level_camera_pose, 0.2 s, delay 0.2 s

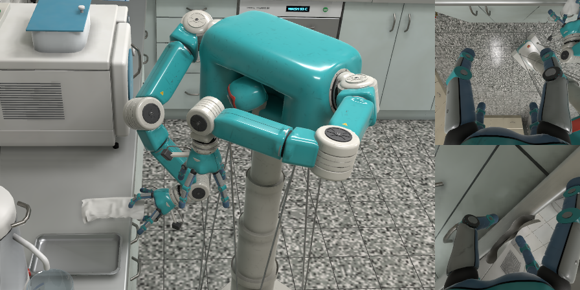R -190 1271 1398, -88 47 -6, -47 -88 -2, 46, tips 0 -29 123, 98 0 106, 0 30 123, -98 0 107. L 9 938 1119, 0 100 0, -75 0 66, 126, tips 0 73 123, 73 0 123, 0 -73 123, -73 0 123. Camera 1263, 3 58 81, 100 -5 0
R453818599412547494453412498046t500500500i500500500m500500500r500500500 L502734530500600500425500566126t500500500i500500500m500500500r500500500

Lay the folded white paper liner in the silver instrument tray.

R451814599412547494453412498046r499500499
